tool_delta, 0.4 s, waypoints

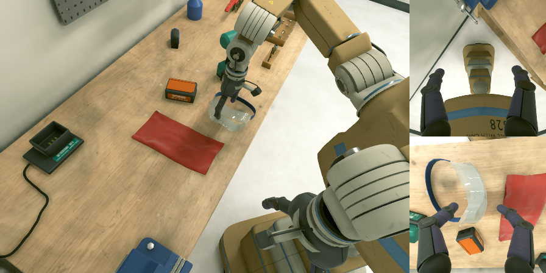R 124 617 545, -2 100 2, -57 1 -82, 75, tips 0 -46 146, 0 45 147. L 173 432 84, 0 100 0, -27 0 96, 126, tips 0 75 146, 0 -74 147. Camera 709, 7 82 56, 100 -9 0

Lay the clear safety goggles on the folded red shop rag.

R501498528500501499499t500500500i500500500 L500500500500500500500
